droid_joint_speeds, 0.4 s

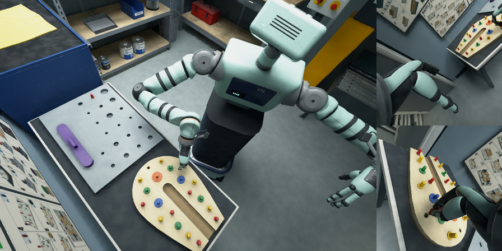R joints 50 56 -42 132 68 -105 96, 473 -157 74, -1 0 -100, 99 15 -1, 3, tips 13 32 104, 18 46 105, 3 48 105. L joints 50 80 8 119 131 -118 61, 459 306 322, 0 0 -100, -91 42 0, 81, tips 13 10 103, 18 -89 104, 3 -90 105. Torso joints 154. Base. Camera 743 -134 794, -54 -8 -84, -34 93 13

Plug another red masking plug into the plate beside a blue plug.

[-0.03, -0.01, -0.02, -0.02, -0.08, 0.05, -0.05, 1.00, 0.000, 0.000, 0.000, 0.000, 0.000, 0.000, 0.000, 0.000, 0.000, 0.00, 0.00, 0.00, 0.00, 0.00, 0.00, 0.00, 0.00, 0.000, 0.000, 0.000, 0.000, 0.000, 0.000, 0.000, 0.000, 0.000, 0.000, 0.000, 0.000, 0.000]
